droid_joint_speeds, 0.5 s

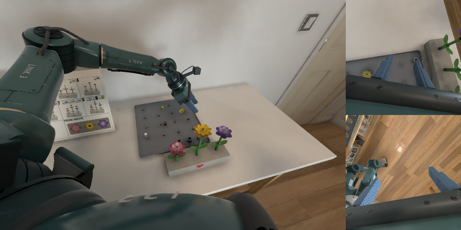R joints 121 1 82 108 59 87 70, 229 -542 1149, 0 0 -100, 0 -100 0, 110. L joints 103 45 -119 91 -58 40 -42, 548 146 978, 22 -54 -81, -94 -34 -3, 48. Torso joints 425. Base. Head 26 44. Camera 103 36 1357, 65 31 -70, 44 -90 0

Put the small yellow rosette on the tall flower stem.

[0.00, 0.00, 0.00, 0.00, 0.00, 0.00, 0.00, 0.00, -0.62, -0.06, 0.36, -0.85, 0.33, 0.00, -0.75, 0.56, 0.000, 0.000, 0.000, 0.000, 0.00, 0.00]
